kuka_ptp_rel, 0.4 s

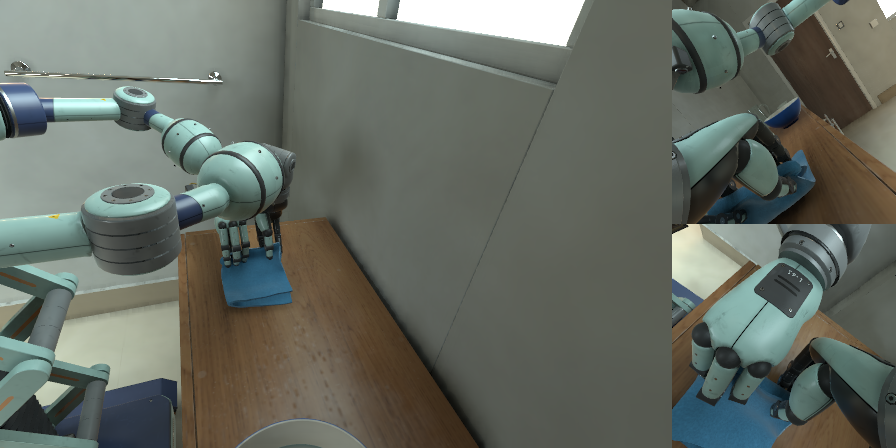R joints 91 4 -93 54 97 -82 -40, 611 -8 59, -1 -50 -87, 0 87 -50, 10, tips 15 30 125, 21 55 126, 4 55 125, -13 48 122. L joints 86 36 -102 91 -25 32 98, 527 -17 61, 0 -49 -87, 0 87 -49, 12, tips 14 -31 125, 22 -58 126, 4 -58 126, -13 -52 122. Torso joints 309. Camera 473 -627 548, 37 76 -53, 92 -37 11

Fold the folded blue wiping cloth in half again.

R: PTP_REL {A1 -1.85, A2 -4.47, A3 -0.01, A4 -5.14, A5 -1.08, A6 0.98, A7 -0.68}
R: GRIP(0.0)
L: PTP_REL {A1 -2.50, A2 2.67, A3 0.78, A4 -0.63, A5 0.15, A6 2.28, A7 -3.22}
L: GRIP(0.5)
